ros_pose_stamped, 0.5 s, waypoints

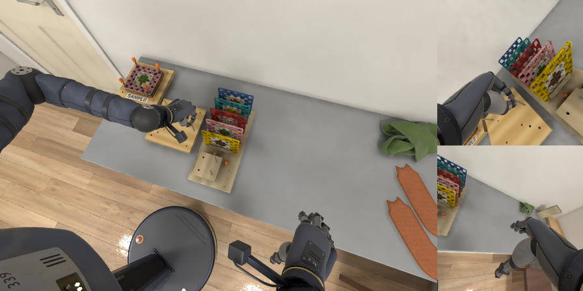R 431 -263 308, 0 0 -100, 100 0 0, 96, tips 15 -12 123, 21 106 124, 4 106 125, -13 107 122, -28 104 102. L 529 186 148, 6 1 -100, -99 -8 -6, 0, tips 15 -39 124, 16 -55 125, 7 -45 63, -10 -43 56, -22 -42 51. Base. Camera 368 -139 794, 23 27 -93, 67 -74 -5
right_pose: {position: {x: 0.4313, y: -0.2631, z: 0.3078}, orientation: {x: -0.707, y: -0.707, z: 0.000, w: 0.000}}
right_gripper: {position: 0.0960}
right_thumb: {thumb_x: 0.0150, thumb_y: -0.0119, thumb_z: 0.1231}
right_index: {index_x: 0.0211, index_y: 0.1056, index_z: 0.1242}
right_middle: {middle_x: 0.0040, middle_y: 0.1062, middle_z: 0.1253}
right_ring: {ring_x: -0.0125, ring_y: 0.1067, ring_z: 0.1216}
right_little: {little_x: -0.0282, little_y: 0.1043, little_z: 0.1022}
left_pose: {position: {x: 0.5289, y: 0.1861, z: 0.1484}, orientation: {x: -0.736, y: 0.676, z: -0.018, w: 0.025}}
left_gripper: {position: 0.0000}
left_thumb: {thumb_x: 0.0153, thumb_y: -0.0391, thumb_z: 0.1245}
left_index: {index_x: 0.0162, index_y: -0.0553, index_z: 0.1252}
left_middle: {middle_x: 0.0067, middle_y: -0.0451, middle_z: 0.0629}
left_ring: {ring_x: -0.0100, ring_y: -0.0430, ring_z: 0.0559}
left_little: {little_x: -0.0219, little_y: -0.0416, little_z: 0.0507}
base: {forward: 0.0000, left: 0.0000, turn_left: 0.000}

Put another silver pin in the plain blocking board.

right_pose: {position: {x: 0.4316, y: -0.2635, z: 0.3074}, orientation: {x: -0.708, y: -0.707, z: 0.000, w: 0.000}}
left_pose: {position: {x: 0.5884, y: 0.2530, z: 0.1353}, orientation: {x: -0.740, y: 0.671, z: -0.017, w: 0.025}}
left_gripper: {position: 0.0001}
left_thumb: {thumb_x: 0.0163, thumb_y: -0.0480, thumb_z: 0.1213}
left_index: {index_x: 0.0181, index_y: -0.0467, index_z: 0.1222}
left_middle: {middle_x: 0.0066, middle_y: -0.0451, middle_z: 0.0627}
left_ring: {ring_x: -0.0101, ring_y: -0.0433, ring_z: 0.0558}
left_little: {little_x: -0.0212, little_y: -0.0408, little_z: 0.0512}
base: {forward: 0.0006, left: 0.0000, turn_left: 0.000}
